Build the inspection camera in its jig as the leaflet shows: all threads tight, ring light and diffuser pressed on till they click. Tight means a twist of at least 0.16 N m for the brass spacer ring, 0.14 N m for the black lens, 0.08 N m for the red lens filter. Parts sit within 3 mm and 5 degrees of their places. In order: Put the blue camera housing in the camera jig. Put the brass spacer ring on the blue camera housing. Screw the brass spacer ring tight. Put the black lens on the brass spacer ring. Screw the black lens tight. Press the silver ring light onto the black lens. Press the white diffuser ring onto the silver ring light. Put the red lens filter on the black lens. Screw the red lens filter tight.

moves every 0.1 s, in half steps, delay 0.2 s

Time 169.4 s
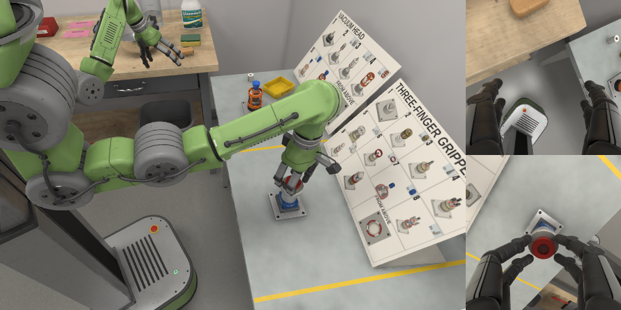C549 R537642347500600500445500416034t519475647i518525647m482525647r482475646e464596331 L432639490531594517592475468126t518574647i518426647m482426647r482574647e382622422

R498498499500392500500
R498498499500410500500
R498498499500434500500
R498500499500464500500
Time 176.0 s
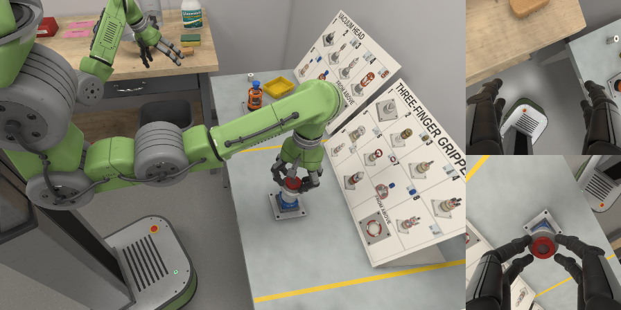C549 R537642347500600500407500536035t518475647i518526647m482526647r482475647e464596331 L432639490531594517592475468126t518574647i518426647m482426647r482574647e382622422

R498498499500388500500e500498500
R498500499500388500500e502500501
R498500499500388500500e502500501
R498498499500388500500e500500500
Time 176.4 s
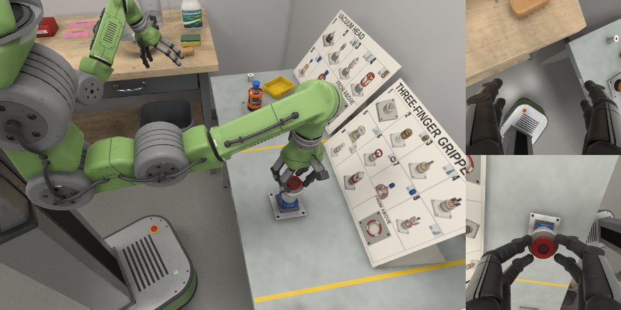C549 R537642347500600500410500457035t518475647i518526647m482526647r482475647e464596331 L432639490531594517592475468126t518574647i518426647m482426647r482574647e382622422

R498498499500388500500e500504500 Le502498501
R498498499501388498500
R499498497500392500500e500500500 Le500498500
R499498497500412500500
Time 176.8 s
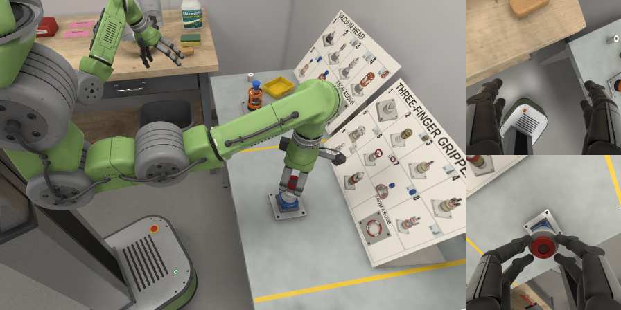C549 R537642347500600500470500405035t518475647i518526647m482526647r482475647e464596331 L432639490531594517592475468126t518574647i518426647m482426647r482574647e382622422

R498500499500436500500
R498500499502464501500
hold
hold
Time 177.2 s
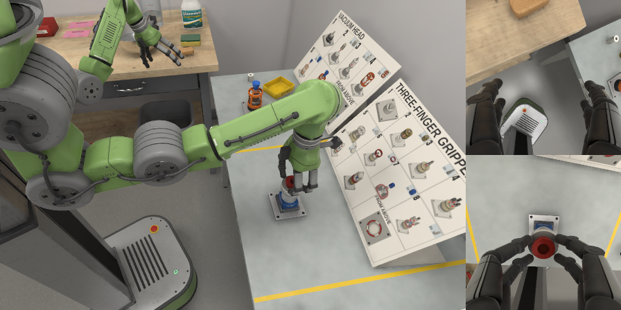C549 R537642347500600500527500404035t518475647i518526647m482526647r482475647e464595331 L432639490531594517592475468126t518574647i518426647m482426647r482574647e382621422

hold
Rt500506500i500494500m500495500r500505500
R496498499500502500500
R498498499500504500500t500506500m500495500r500505500
R498498499t500504500i500495500m500495500r500505500
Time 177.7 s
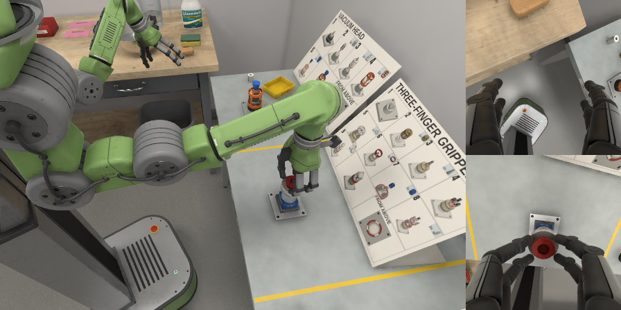C549 R537642347500600500529500404030t518478647i518524647m482524647r482477647e464595331 L432639490531594517592475468126t518574647i518426647m482426647r482574647e382621422

R498498499500506500500t500504499i500495499m500496499r500504499
R498500499500512500500t500507497i500491497m500492497r500508497
R499500497500528500500t500506497i500492497m500494497r500506497
R499500497500548500500i500492496m500493497r500507497
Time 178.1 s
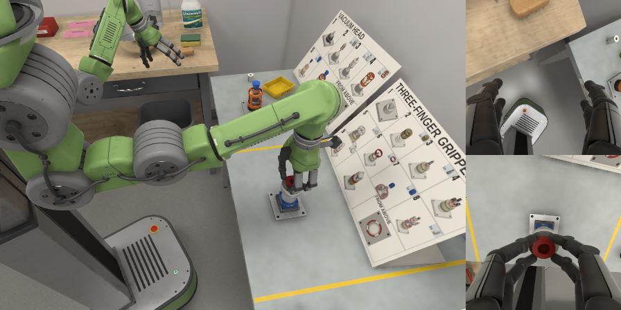C549 R537642347499600500525500403023t518481647i518520647m482520647r482481647e464595331 L432639490531594517592475468126t518574647i518426647m482426647r482574647e382621422

R498498499498576499500t500506497i500490496m500492497r500508497
R498498499498598499500m500491497r500509497
R498498499501608498500t500508497i500489496m500490497r500511496
R496498499501610498500t500508497i500487495m500488496r500512495
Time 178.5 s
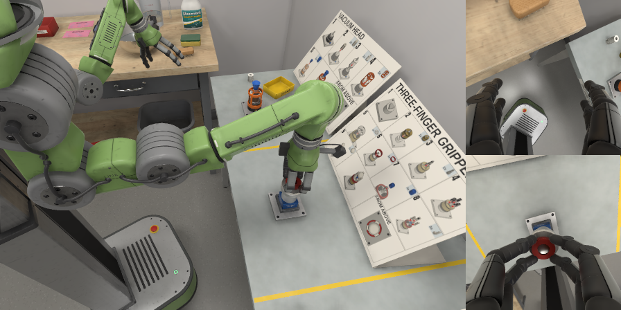C549 R537642347500600500483500402019t518483646i518518646m482518645r482483645e464597331 L432639490531594517592475468126t518574647i518426647m482426647r482574647e382621422

R496498499500610500500t500509497i500486495r500513495e504510501
R498498499499610502500e504498501
R498498499500610500500e504496501
R498496499500610500500e502500501
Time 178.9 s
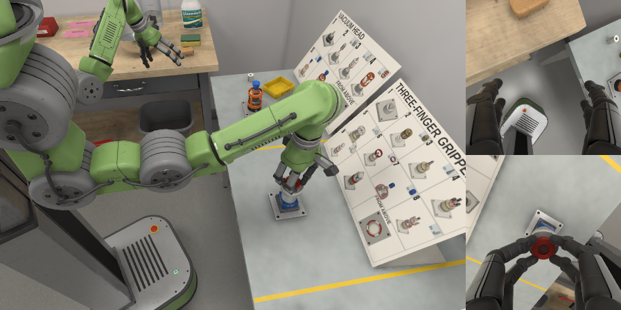C549 R537642347500600500417500444018t519484645i518517645m482517645r482483645e465601331 L432639490531594517592475468126t518574647i518426647m482426647r482574647e382621422

R498496499500612500500e502500501
R498498499500612500500e502498501
R498498499500610500500e502498501
R498496499500610500500e502500501
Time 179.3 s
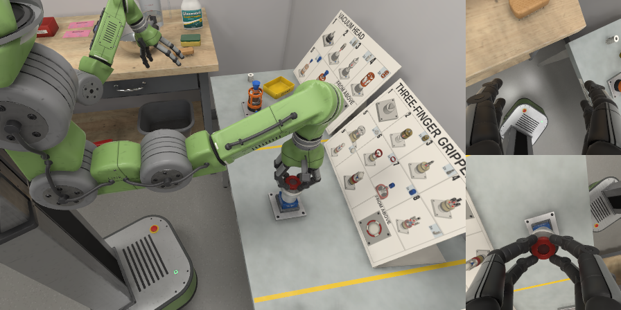C549 R537642347500600500402500521017t519484645i518517646m482517645r482483645e465601331 L432639490531594517592475468126t518574647i518426647m482426647r482574647e382621422

R498496499500612500500e502500501
R498496499500612500500e502498501
R498496499500612500500e502498501
R496496499500610500500e502500501
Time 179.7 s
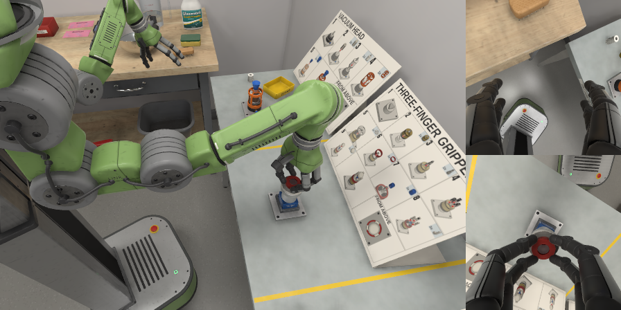C549 R537642347500600500456500590017t519484645i518517646m482517645r482483645e465601331 L432639490531594517592475468126t518574647i518426647m482426647r482574647e382621422

R496496499500610500500e502500501
R498496499500612500500e502498501
R498496499500612500500e502498501
R498496499500608500500e502500501
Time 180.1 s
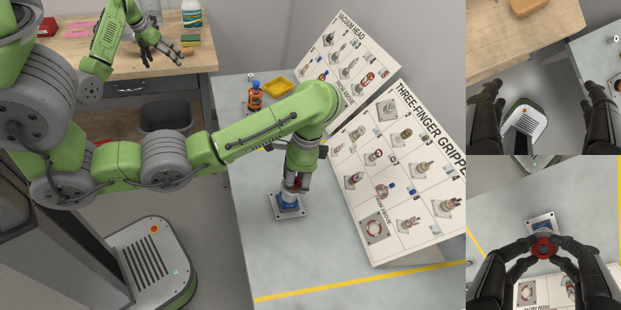C549 R537642347500600500524500597017t519484645i518517646m482517645r482483645e465601331 L432639490531594517592475468126t518574647i518426647m482426647r482574647e382621422

R498496499500588500500e502498501
R498496499500564500500t499506498i501489496m501491497r501510497
R498496499501534498500t499505499i501491497m501492498r501508498
R498496499501512498500t499506498i501490496m501491497r501509497
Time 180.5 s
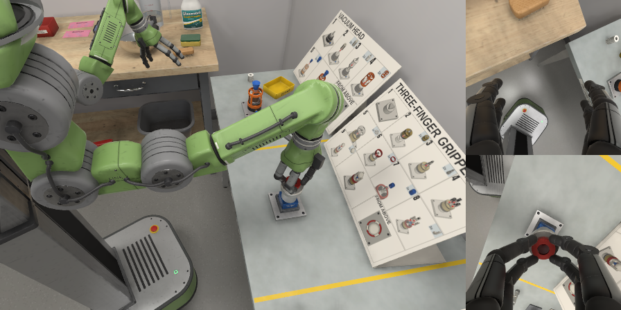C549 R537642347500600500581501559017t519484645i518517645m482517645r482484645e465601331 L432639490531594517592475468126t518574647i518426647m482426647r482574647e382621422

Rt499508497i501488495m501489496r501512495
Ri501487495m501488495r501512495
R498498499500504500500i501487495m501488495r501512495
R498498499500520500500t500508497i501487495m501488496r501512496e500494500
R498496499500536500500i501487495m501488496r501512496
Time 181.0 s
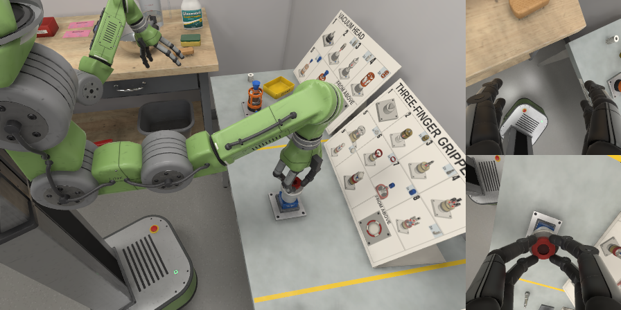C549 R537642347500600500586500550017t518483646i518517646m482517645r482484645e465602331 L432639490531594517592475468126t518574647i518426647m482426647r482574647e382621422

R496496499502528501500
hold
R498498499500504500500
hold
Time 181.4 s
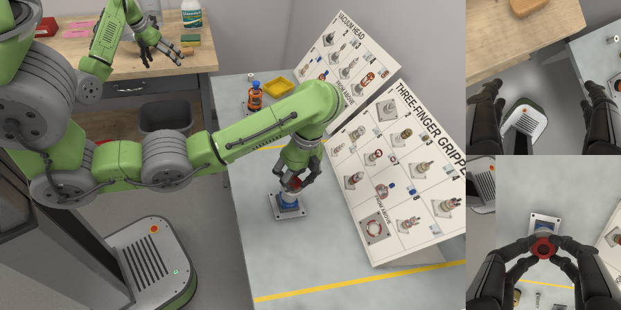C549 R537642347500600500594500535017t519483646i518516645m482517645r482485645e465602331 L432639490531594517592475468126t518574647i518426647m482426647r482574647e382621421

Ri501488496m501488496r501511496
Rt500507498i501491497m501491497r501508497
R498498499501500498500t500502499i500497499m500497499r500503499
R498498499501496498500t500499500i500501500m500501500r500499500e498490499 Le502508507
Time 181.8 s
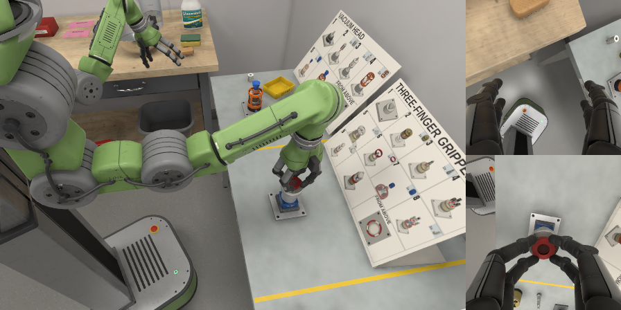C549 R537642347500600500594500535017t519483646i518516645m482517645r482485645e465602331 L432639490531594517592475468126t518574647i518426647m482426647r482574647e382621421

R498498499500492500500t500499500r500499500e496488499
R498498499500490500500t500498500i500502500m500502500r500498500e500494500
R498498499500490500500t500498500i500502500m500502500r500498500e502500501
R496500499500490500500t500494500i500506500m500506500r500494500
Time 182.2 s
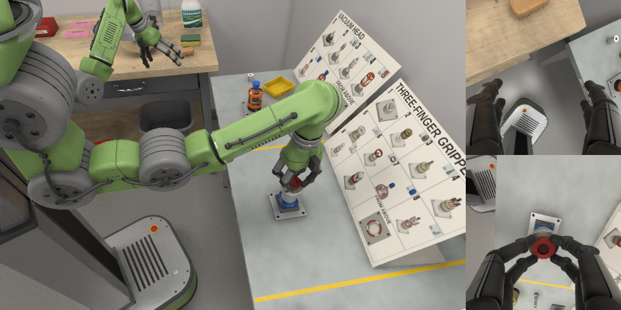C549 R537642347500600500592500540020t519482646i518518646m482519646r482482646e465600331 L432639490531594517592475468126t518574647i518426647m482426647r482574647e382622422

Rt500494500i500508500m500506500r500493500
Rm500505501r500493501
Ri500503501r500496501
hold
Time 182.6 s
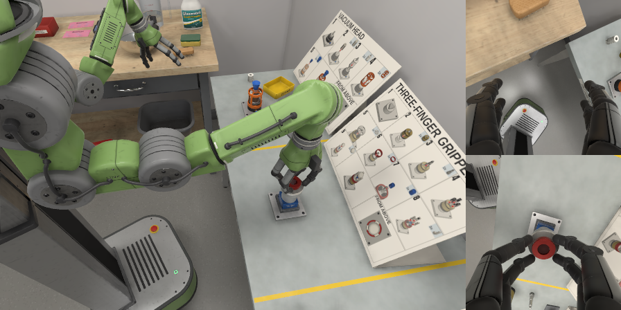C549 R537642347500600500590500545032t519476646i518524646m482524646r482477646e464600331 L432639490531594517592475468126t518574647i518426647m482426647r482574647e382622422

hold
R498488499t500493500i500506500m500506500r500494500
R496474499501500498500t500488501i500512500m500512500r500489500
R487450495503500484500t500484501i500517500m500516500r500484500
R473434493507500468500t500488500i500513500m500513500
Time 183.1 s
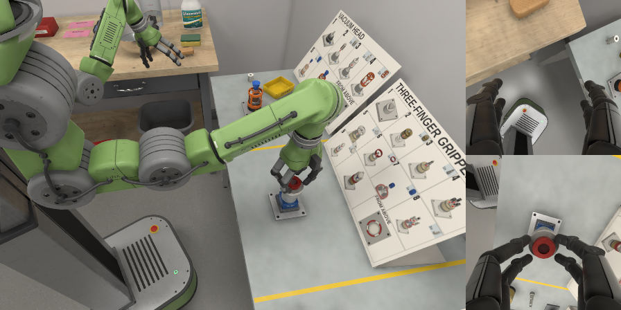C549 R537641347500600500590500544041t519471646i518528647m482528647r482472647e465600331 L432639490531594517592475468126t518574647i518426647m482426647r482574647e382622422

R461426491510500459500
R456428491510500459500
R465444492507500468500
R477466494503500478500e468528493 Le502498501
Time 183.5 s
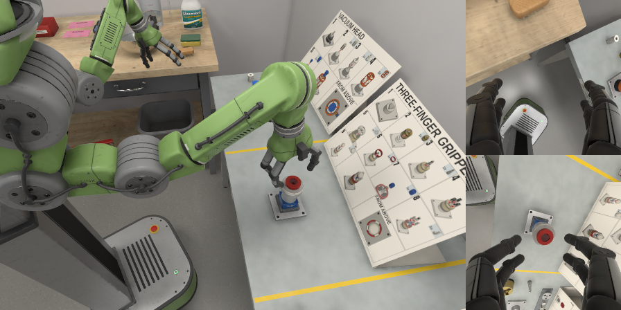C549 R532627346523597506587477544069t519457647i518542647m482542647r482458647e454602329 L432639490531594517592475468126t518574647i518426647m482426647r482574647e382622422

R491486497501500490500
R498496499
hold
hold
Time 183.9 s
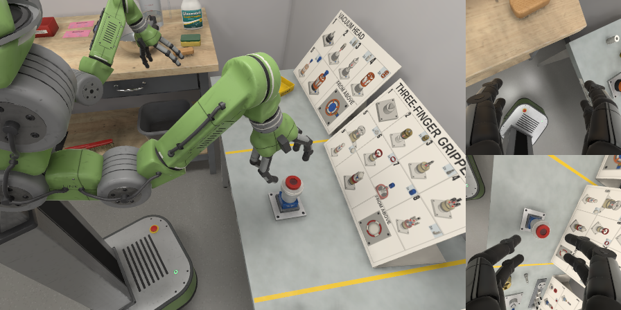C549 R528621345537593508583464543070t519457646i518543647m482543647r482458647e445608327 L432639490531594517592475468126t518574647i518426647m482426647r482574647e382622422

hold
hold
hold
R499500497
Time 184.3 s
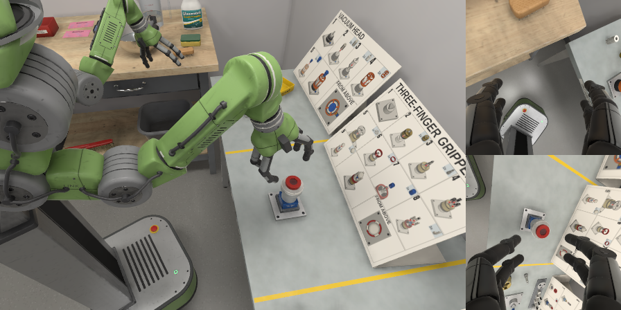C549 R528621345536593508583464543070t519457646i518543647m482543647r482458647e445608327 L432639490531594517592475468126t518574647i518426647m482426647r482574647e382622422

hold
hold
hold
hold
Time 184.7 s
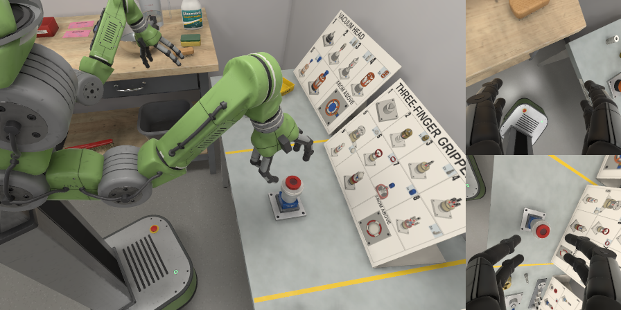C549 R529621345536593508583464543070t519457646i518543647m482543647r482458647e445608327 L432639490531594517592475468126t518574647i518426647m482426647r482574647e382622422

hold
R498500499
hold
hold
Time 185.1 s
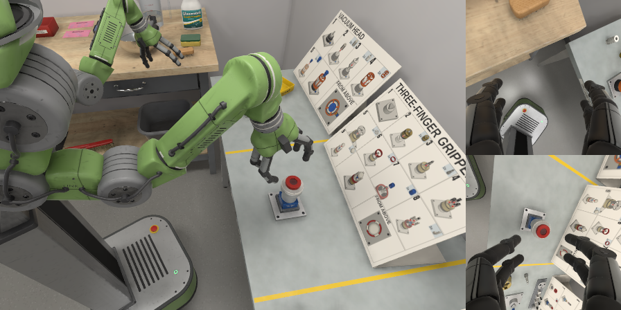C549 R528621345536593508583464543070t519457646i518543647m482543647r482458647e445608327 L432639490531594517592475468126t518574647i518426647m482426647r482574647e382622422

hold
hold
hold
hold
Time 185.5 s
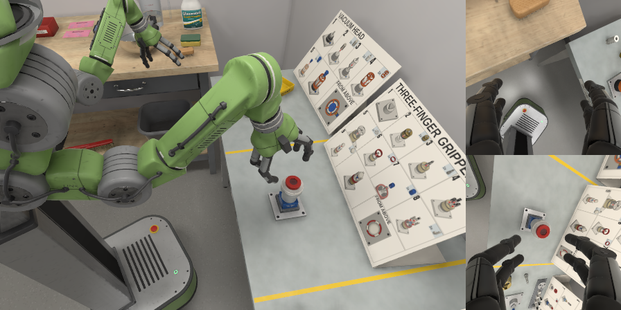C549 R528621345536593508583464543070t519457646i518543647m482543647r482458647e445608327 L432639490531594517592475468126t518574647i518426647m482426647r482574647e382622422

done
